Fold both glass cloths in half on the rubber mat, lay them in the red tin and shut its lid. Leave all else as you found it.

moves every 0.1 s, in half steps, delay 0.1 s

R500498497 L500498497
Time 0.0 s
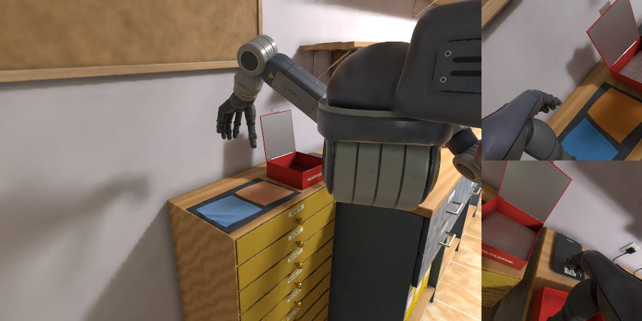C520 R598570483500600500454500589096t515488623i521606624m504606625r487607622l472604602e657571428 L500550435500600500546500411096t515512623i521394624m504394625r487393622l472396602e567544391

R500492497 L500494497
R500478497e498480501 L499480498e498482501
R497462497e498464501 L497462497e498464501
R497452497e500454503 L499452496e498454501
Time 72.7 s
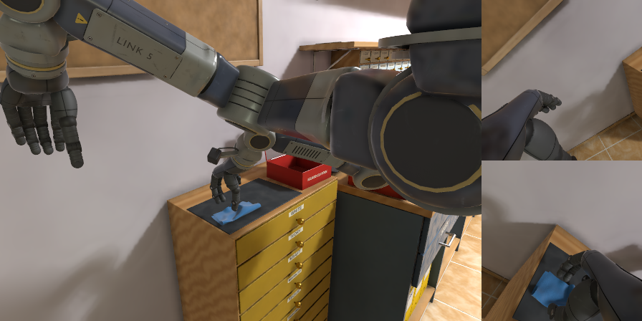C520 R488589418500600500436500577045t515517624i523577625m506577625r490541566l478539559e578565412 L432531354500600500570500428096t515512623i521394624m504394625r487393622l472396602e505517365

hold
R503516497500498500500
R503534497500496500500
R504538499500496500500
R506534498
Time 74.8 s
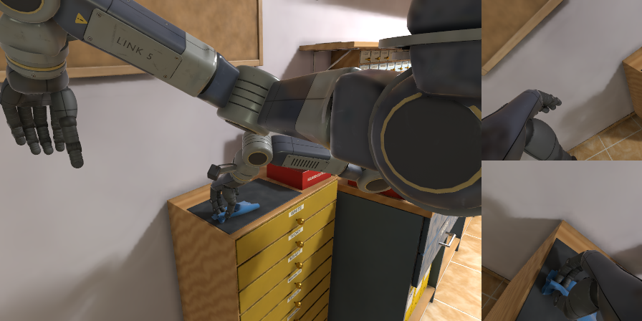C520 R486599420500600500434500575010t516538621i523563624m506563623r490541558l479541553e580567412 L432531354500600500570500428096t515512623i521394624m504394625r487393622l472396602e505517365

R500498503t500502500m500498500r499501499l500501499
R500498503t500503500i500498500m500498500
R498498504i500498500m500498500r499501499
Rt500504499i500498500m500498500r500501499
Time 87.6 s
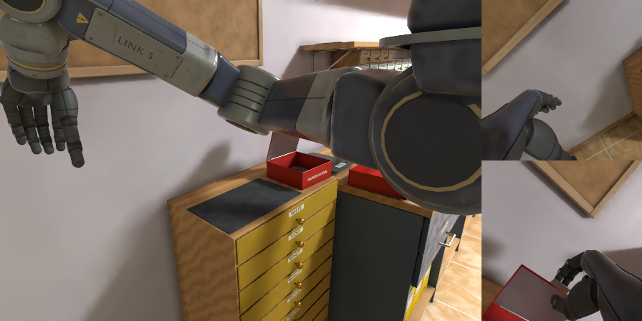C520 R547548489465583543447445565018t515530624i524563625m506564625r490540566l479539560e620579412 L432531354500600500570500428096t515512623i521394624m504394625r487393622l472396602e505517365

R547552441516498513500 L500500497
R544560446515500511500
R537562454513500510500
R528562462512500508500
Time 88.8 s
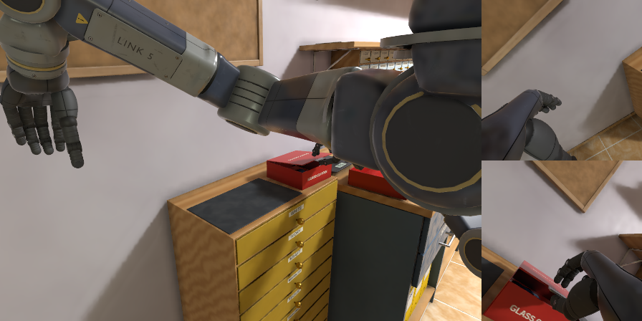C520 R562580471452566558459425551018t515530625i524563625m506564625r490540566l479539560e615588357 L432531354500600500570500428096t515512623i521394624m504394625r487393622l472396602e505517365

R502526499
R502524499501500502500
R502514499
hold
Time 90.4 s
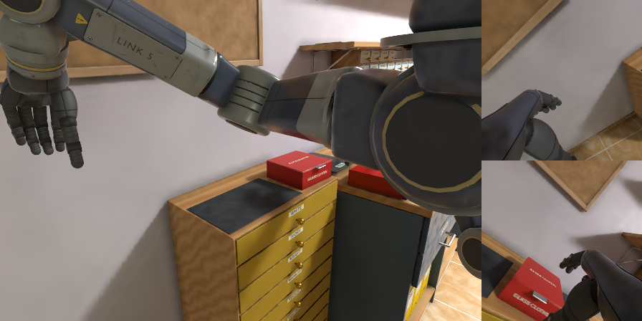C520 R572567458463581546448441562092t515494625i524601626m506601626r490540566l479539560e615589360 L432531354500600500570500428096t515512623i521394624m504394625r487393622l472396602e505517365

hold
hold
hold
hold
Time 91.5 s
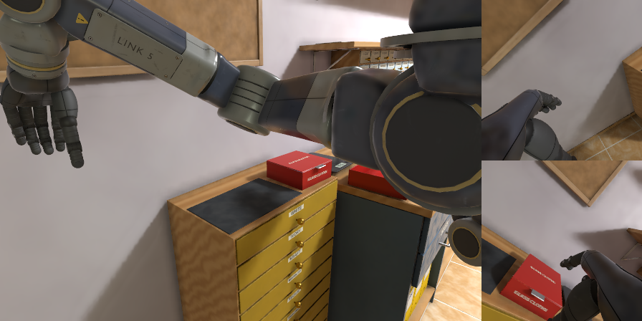C520 R573564457467585540446448566096t515488623i524602626m506606626r490540566l479539560e618590369 L432531354500600500570500428096t515512623i521394624m504394625r487393622l472396602e505517365

hold
hold
hold
hold
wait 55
done
